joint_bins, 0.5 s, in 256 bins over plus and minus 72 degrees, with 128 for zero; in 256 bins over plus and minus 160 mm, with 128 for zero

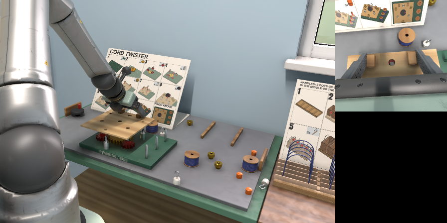R joints -49 38 -32 115 1 -7 27, 619 177 117, 68 0 -73, 0 -100 0, 95. Torso joints 481. Base. Camera -250 -387 539, 84 40 -38, 44 -89 5

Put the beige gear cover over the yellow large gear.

129 132 130 128 129 124 129 198 128 128 128 128
